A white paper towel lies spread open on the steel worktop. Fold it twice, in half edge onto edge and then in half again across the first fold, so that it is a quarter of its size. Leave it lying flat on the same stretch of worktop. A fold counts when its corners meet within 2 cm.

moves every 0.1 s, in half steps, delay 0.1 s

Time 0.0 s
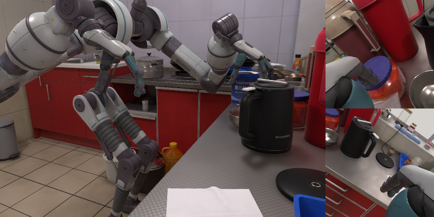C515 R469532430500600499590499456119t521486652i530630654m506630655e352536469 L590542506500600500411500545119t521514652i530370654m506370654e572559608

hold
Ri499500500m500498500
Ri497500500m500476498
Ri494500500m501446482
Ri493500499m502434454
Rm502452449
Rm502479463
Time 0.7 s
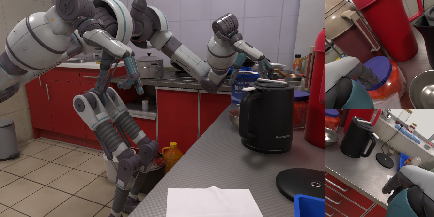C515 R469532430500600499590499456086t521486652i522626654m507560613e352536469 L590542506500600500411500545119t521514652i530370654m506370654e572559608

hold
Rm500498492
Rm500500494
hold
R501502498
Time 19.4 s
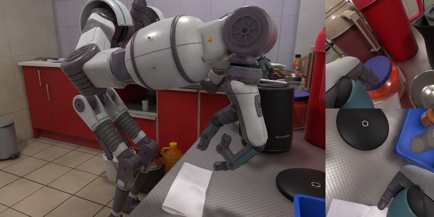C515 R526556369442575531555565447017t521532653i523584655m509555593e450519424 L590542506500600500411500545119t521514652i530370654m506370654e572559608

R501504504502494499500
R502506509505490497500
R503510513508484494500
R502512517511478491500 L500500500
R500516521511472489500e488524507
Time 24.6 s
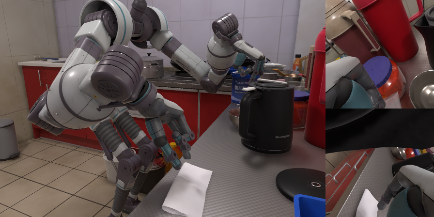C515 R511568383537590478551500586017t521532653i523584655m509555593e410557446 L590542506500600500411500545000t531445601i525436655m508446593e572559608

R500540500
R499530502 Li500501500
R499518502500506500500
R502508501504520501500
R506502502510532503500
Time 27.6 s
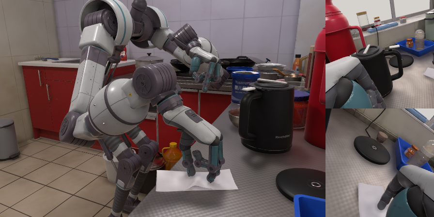C515 R523576385500600499578499437017t523532653i523584655m509555593e426578464 L536543469489591459421517559000t529445600i526440654m508446593e572554594

R492474500494504486500t499500500 L468512443489504501500e473516470
R489470503490500483500t499500500 L472512451489504501500e474512472
R479474507490500483500i500501500 L475514449489504501500e476512475
R463480513492500483500 L475516447491504502500e476512475
R450486517492498483500 L477516448491504502500e476512475
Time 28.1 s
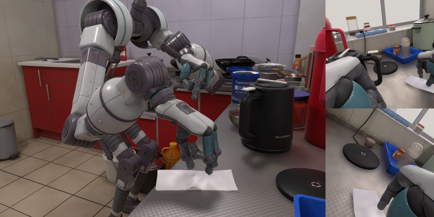C515 R520570386513599493574485435017t522532653i523584655m509555593e421582471 L527546454486587453423521561000t529445600i526440654m508446593e565557586

R442488521492498483500 L475516447491504502500e476512475
R432490527491500481500 L477522440489504501500e476510473
R414494534486500475500 L472528420485506500500e495482465
R407506537484498469500t500499500i500501500 L472538407483506502500e518450459
R419516530484498467500 L477538404483506502500e529428454
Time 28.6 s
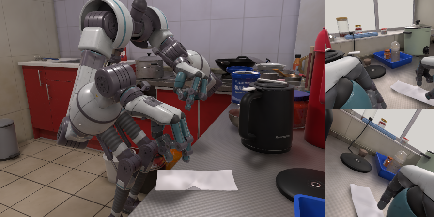C515 R504567393531593483570465438018t522531653i523585655m509555593e406591493 L520552437483582446426525562000t529445600i526440654m508446593e563554577

R441528519484498467500 L486540409482508503500e529424456
R460536510484498467500 L495540414482508503500e514440458
R470540504482500466500 L502536418482508503500e491478466
R479540502482500466500 L507534423482508503500e472510474
R488536499483498464500e469500558 L511530428483508502500e467522476
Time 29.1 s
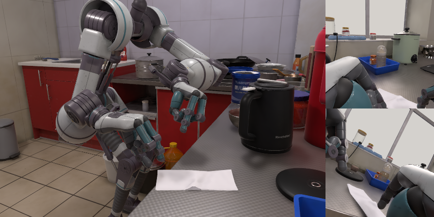C515 R492573396557576470557437447019t522531653i523585655m509555593e400597519 L516561414477574436429532563000t529445600i526440654m508446593e563543566

R497530497483498464500e457492536 L518526434485506502500e467520478
R502526494482500466500t500499500i500501500e480498528 L520524437487504501500e468514474
R506518493482500466500 L520522441e469504469
R515512492483498464500 L524518444496500501500e470494465
R521508491483498464500 L526516445
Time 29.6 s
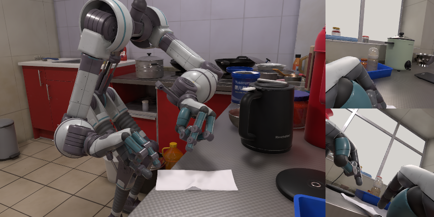C515 R492578395575554461538417458020t522530653i523586655m509555593e397597526 L519567399473567431432537563000t529445600i526440654m508446593e557545561

R521504493487498472500 L522514456
R512502495494500484500 L510508478500500500500
R504500499497500495500
hold
hold
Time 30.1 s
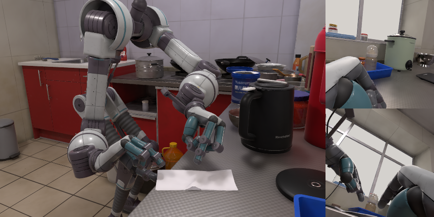C515 R495578393584534458521408467020t522530653i523586655m509555593e417602530 L522569390472567431432537563000t529445600i526440654m508446593e552543555

R498500493500494500500 L506516508
R494500486500486500500 L512532516
R493500481500482500500 L511540513
R494500484502482501500 L505534504e494516507
R494502484502484501500 L500530500
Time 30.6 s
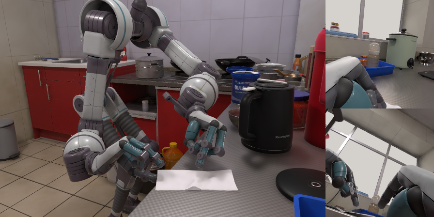C515 R495578391587534465524408470020t522530653i523586655m509555593e414601522 L524575392472567431432537563000t529445600i526440654m508446593e552547558

R492502483500484500500 L500524500
R492500483500482500500 L496514499
R494500484500482500500 L492504498
R494500484500482500500 L484500498
R494500484500484500500 L480500497
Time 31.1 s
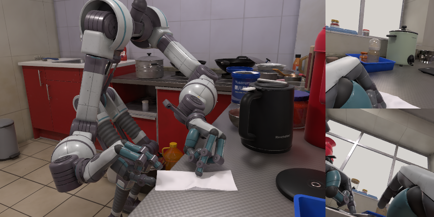C515 R493578388592534479528408473020t522530653i523586655m509555593e410598510 L523579392472567431432537563000t529445600i526440654m508446593e549549557

R494498484500484500500 L476500496
R494500484502482501500 L476498496
R494500484500482500500 L480498497
R492500483500484500500 L488500497e497498495
L494502498e499496496
